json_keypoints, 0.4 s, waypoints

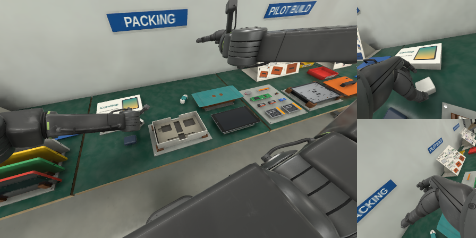R 519 -337 384, 92 28 -27, 29 -96 -2, 81, tips 13 -10 103, 18 89 104, 3 89 105, -11 90 102, -24 88 86. L 565 1 54, 28 -27 -92, -85 -52 -10, 38, tips 12 -5 104, 12 -74 105, 5 -36 62, -8 -34 56, -18 -33 50. Base. Camera 123 -34 525, 58 -27 -77, -43 -91 0
{"right": {"points": [408.1, -371.0, 416.0, 504.0, -288.9, 384.8, 533.0, -385.1, 382.6], "thumb": [12.5, -10.3, 103.3], "index": [17.8, 89.0, 104.3], "middle": [3.3, 89.5, 105.3], "ring": [-10.6, 89.9, 102.2], "little": [-23.6, 87.8, 85.8]}, "left": {"points": [531.4, 34.1, 164.1, 540.2, -13.6, 50.6, 589.1, 16.6, 56.4], "thumb": [12.3, -4.6, 104.3], "index": [12.4, -73.8, 105.3], "middle": [5.3, -36.2, 62.5], "ring": [-8.4, -33.8, 55.6], "little": [-17.5, -33.1, 49.9]}, "base": [0.0, 0.0, 0.000]}

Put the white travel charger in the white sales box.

{"right": {"points": [408.1, -371.0, 415.9, 504.1, -288.8, 384.7, 533.1, -385.1, 382.6]}, "left": {"points": [536.4, 29.0, 132.8, 545.2, -18.8, 19.3, 594.0, 11.5, 25.0], "thumb": [12.0, -4.4, 104.5], "index": [12.4, -74.0, 105.3], "middle": [5.3, -36.2, 62.6], "ring": [-8.5, -34.0, 56.1], "little": [-17.2, -33.1, 50.0]}}
